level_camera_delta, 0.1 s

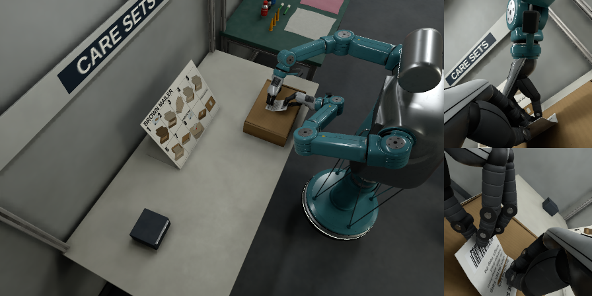R 250 1134 966, -4 100 -5, -54 -7 -84, 0, tips 15 45 123, 21 50 125, 6 48 124. L 321 1105 934, -59 77 26, 75 64 -16, 0, tips 15 -40 124, 21 -51 125, 4 -54 126. Base. Camera 1228, 0 85 52, 100 0 0

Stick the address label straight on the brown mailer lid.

R500504500500500500501t504527485i498480490m499492495 L514496494500500500500t500501499i500499499m500498499 B500500500
